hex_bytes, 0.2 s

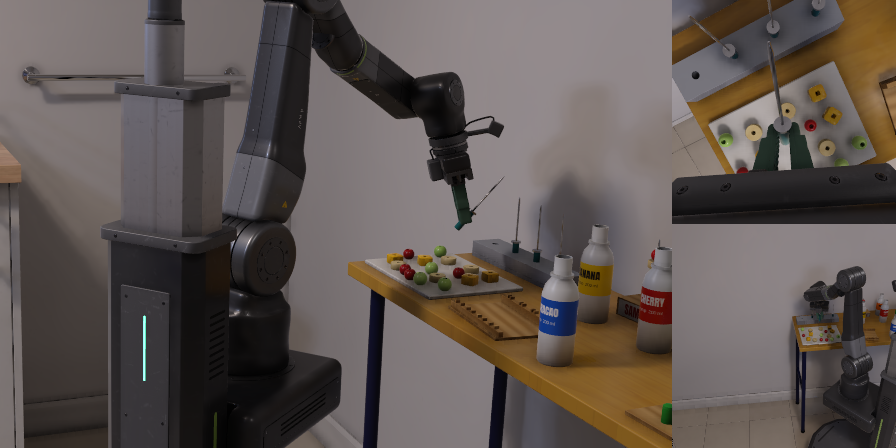R 250 420 1957, 26 96 -1, 4 -2 -100, 11. Base. Camera 1352, 1 22 98, 100 -4 0

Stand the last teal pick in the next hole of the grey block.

8BF66F8477D996283EF19800800800
